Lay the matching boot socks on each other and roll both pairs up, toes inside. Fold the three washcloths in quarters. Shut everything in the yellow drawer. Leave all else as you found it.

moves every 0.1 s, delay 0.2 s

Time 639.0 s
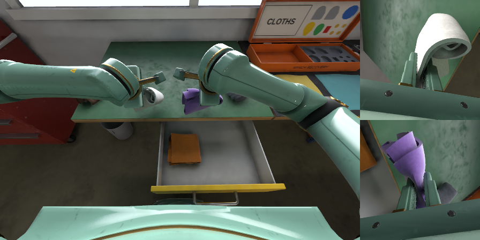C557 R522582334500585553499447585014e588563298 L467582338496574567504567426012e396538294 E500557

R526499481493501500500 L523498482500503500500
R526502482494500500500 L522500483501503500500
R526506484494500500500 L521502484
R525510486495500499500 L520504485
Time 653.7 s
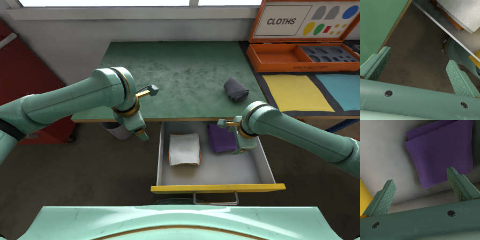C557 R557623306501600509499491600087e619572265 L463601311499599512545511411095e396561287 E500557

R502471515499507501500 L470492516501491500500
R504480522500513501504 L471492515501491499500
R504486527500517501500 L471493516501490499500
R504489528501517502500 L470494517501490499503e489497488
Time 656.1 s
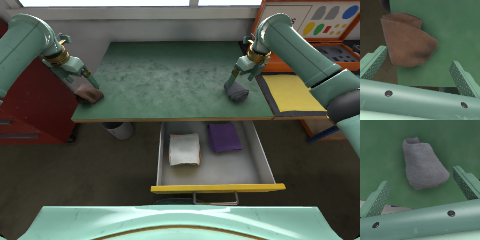C557 R567597365495599509591500541105e601554295 L398594358496599515598507479107e385552280 E500557

R499502501500499500503 L496501500500499499495
R499506502500498500495 L492504501499499497484
R498509503499497500500 L489506501498498496500
R499511503499496500500 L488508501498497495489
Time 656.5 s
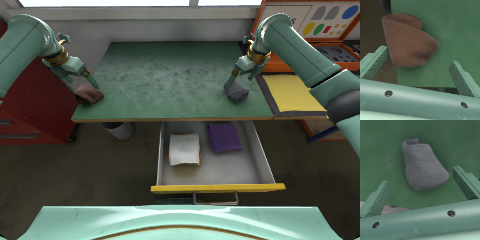C557 R567597365495599510591500541108e600554295 L397594358496599516598507480102e384552280 E500557

R499513503500496500500 L487509501498496494500
R499514502 L488511500498497494500
R499513502 L491512501
R500512502500500500503 L493514501500499499500
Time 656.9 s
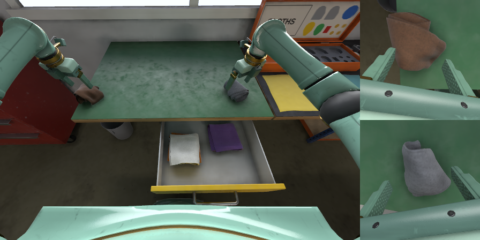C557 R566602367495600508589501546100e598556296 L392598359503599513599499484080e385553280 E500557

R500512501500500500503 L495516501
R500513500500500500495 L498517500500500500503
R499513500 L499517500
R499512500 L500517500500500500496
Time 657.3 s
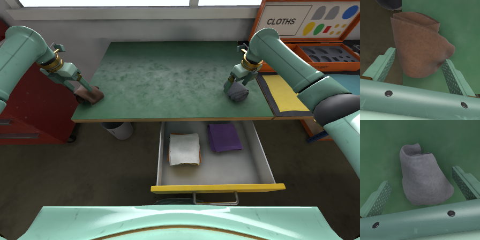C557 R566607367495600508589501546103e596559296 L389604360506599512599496486080e386555281 E500557

R500510500 L500514500
R500507500 L501510500
R500503500 L501505500
hold
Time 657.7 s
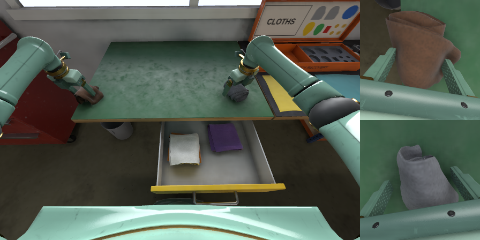C557 R566613368495600508588501547098e595561295 L389611360506599511599495485079e388558281 E500557

hold
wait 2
R500500499500500500495 L500499500500500500495
hold
L500500499500500500495
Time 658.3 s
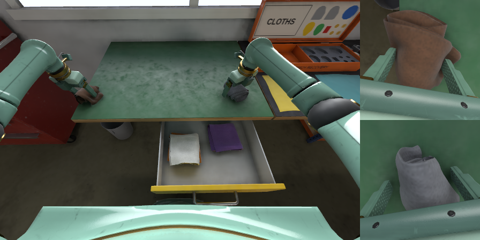C557 R566614368495600508588501547098e595561295 L389612360506599511599496485079e388558281 E500557

R500499500500500500495 L500500499
L500500499500500500495
R500499499500500500495
L500499500500500500495
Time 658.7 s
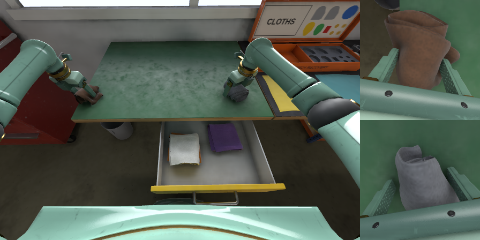C557 R565614368495600508588501547088e595562295 L389612360506599511599496485065e388558281 E500557

R501500499500500500495 L500499500
R500500500 L500500500500500500495
R500499500500500500495 L500500499
L500500499500500500495
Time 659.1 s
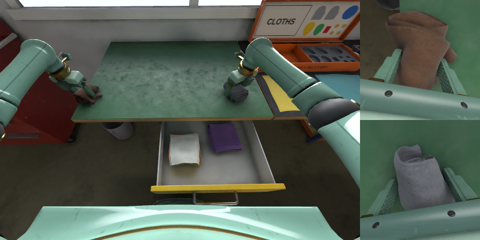C557 R566614368495600508588501547078e595562295 L389612360506599511599496485056e388558281 E500557

R500499499500500500495
L500499499500500500495
R500500500500500500495
L500500500500500500495
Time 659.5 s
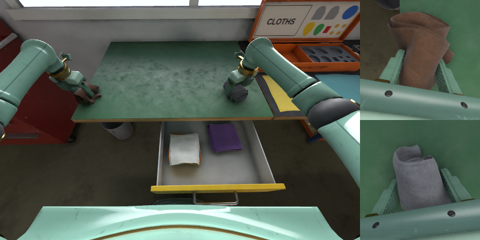C557 R566614368495600508588501547068e595561295 L389612360506599511599496485046e388558281 E500557

R500499500501500500495 L500500500
L500500500500500500495
R500499499500500500495 L500499499
L500500499500500500495
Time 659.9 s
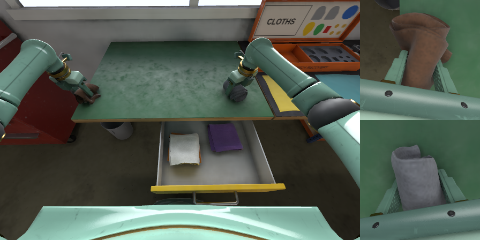C557 R566614368495599509588500547058e595562295 L389612360506599511599496485037e388558281 E500557

R500500499500500500495 L500500499
L500500500500500500495
R500500500500500500495
R500499500 L500500499500500500495
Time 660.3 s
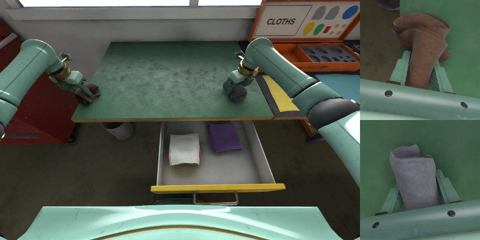C557 R566614368495599509588501547049e595562295 L389612360506599511599496486029e388558281 E500557

R500499500500500500495 L500500499
L500500499500500500495
R500500499500500500495
L500500500500500500495
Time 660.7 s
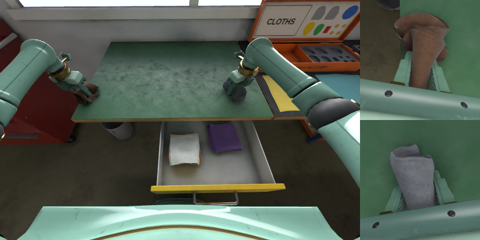C557 R566614368495599509588501547039e595562295 L389612360506599511599496486023e388558281 E500557

R500500500500500500495
hold
R500499500500500500495
L501500499500500500495
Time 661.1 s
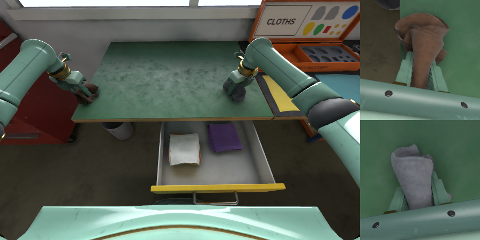C557 R566614368495599508588501547031e595562295 L389612360506599511599496486022e388558281 E500557

R500500499500500500495
L500500500
R500500500500500500495
hold
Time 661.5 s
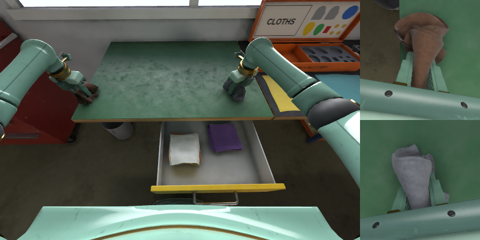C557 R565614368495600508588501547025e595561295 L389612360506599511599496486021e388558281 E500557

hold
hold
R500500499500500500495
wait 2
R501500500
R501500500500500500495
hold
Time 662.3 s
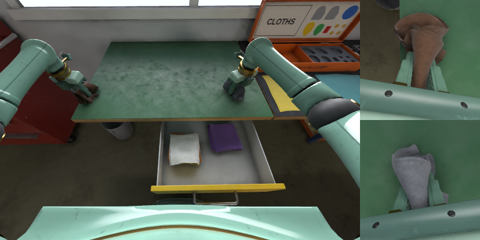C557 R565614368495600508588501547021e595562295 L389612360506599511599496486021e388558281 E500557

hold
R500497500 L500493499
R500493500 L500485498
R500488500500501499500 L501477498500501500505
R500484500 L505473497
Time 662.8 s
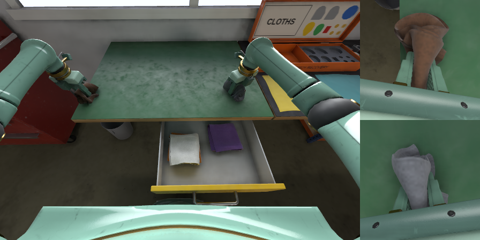C557 R566613368495600508589501547021e595561295 L389611360506599511599496486021e388558281 E500557

R500484499500501500505 L511474496500499500500
R501485498 L517477494499497499500
R500486497500502500500 L523480493499496499500
R500486497500504500500 L525483492498496499500
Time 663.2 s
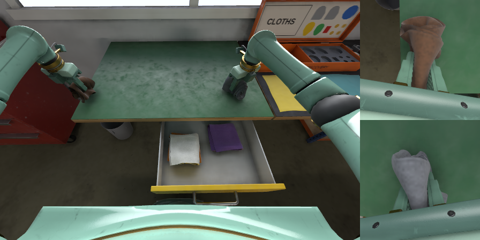C557 R566608368496600508589500545020e596559296 L391601359506599512599496486021e386554280 E500557

R499487496500506500500 L526487492498497499500
R499487495499507500500 L528490492499498499500
R498489493499507500500 L529494491499498500500
R498489492499508500500 L530497491499498500500
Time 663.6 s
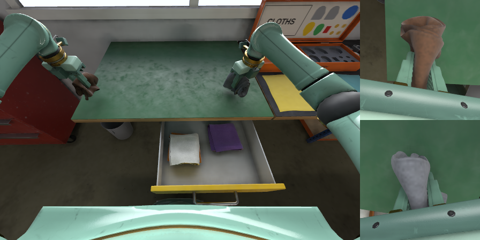C557 R566602367496600509591500540020e598557296 L401594356506599510599495491021e385552280 E500557

R497491490499508500500 L531498491499498499500
R497492490499508500500 L531498491499498499500
R497494490499508500500e504500497 L530499491
R497495489499508500500 L530500490499499500500
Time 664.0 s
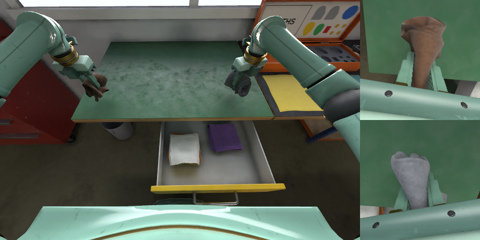C557 R565598364497600508595500530020e600554296 L413593353506599509600495494021e385552281 E500557

R496498487499508500500 L530500491499498500500e508504506
R496499486499508500500 L532499491
R497499486499508500500 L531500491499499499500
R497499485500507500500 L531500491499499499500
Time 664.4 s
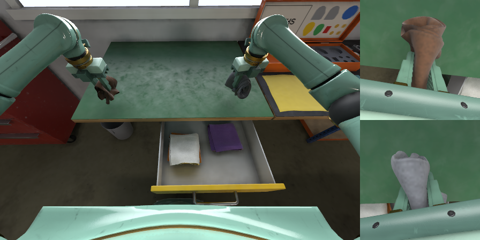C557 R563596359498600507598500519020e602554294 L426593349506599508600495497021e387553283 E500557

R497499485500508500500 L530500491499498500500
R496499486499508500500 L529499490499498500500
R497500489499506500500 L522499492
R498500492499504500500 L516499495
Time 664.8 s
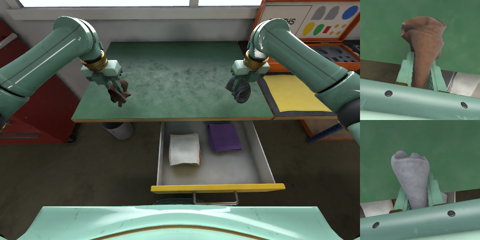C557 R562596353499600507600500508020e606554292 L439593346506600507600494499021e391553287 E500557

R499500495 L508499497
hold
hold
L500499500500499500500
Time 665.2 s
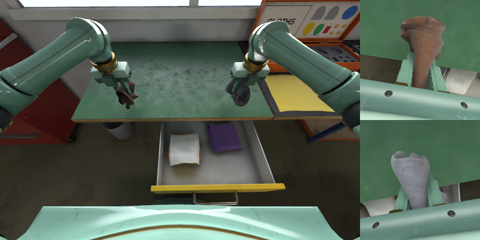C557 R561596350500600506600500501020e607553291 L446593343506600507600494500021e394553289 E500557

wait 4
L500500499
hold
R500499499500501500500 B499499500
B492495500
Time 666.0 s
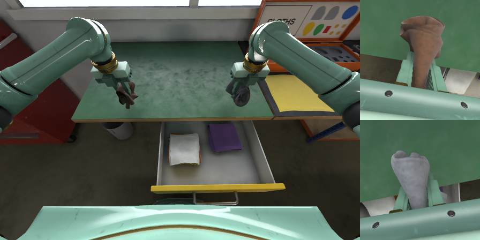C557 R561597350500600506600500501020e607553291 L447593343506600507600494501021e394553289 E500557

B481488500
L501497497 B470480500
B463475500
B462474500
